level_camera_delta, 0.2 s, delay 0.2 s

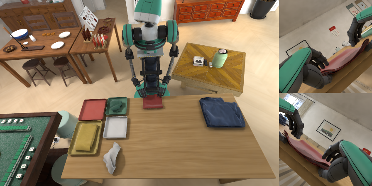R -48 1091 802, 32 61 -72, 24 -79 -56, 26, tips 15 26 124, 21 67 125, 4 68 125, -12 66 122, -27 68 109. L 91 1089 803, -33 62 -72, 26 79 56, 24, tips 16 -29 124, 21 -68 125, 4 -67 125, -12 -65 121, -28 -67 109. Base. Camera 1108, -7 79 61, 100 9 0

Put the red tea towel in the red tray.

R499497503500500500501t499500500i500500500m500500500r500502500l500502500 L502497503500500500503t499503501i500501501m500499501r500497500l500497500
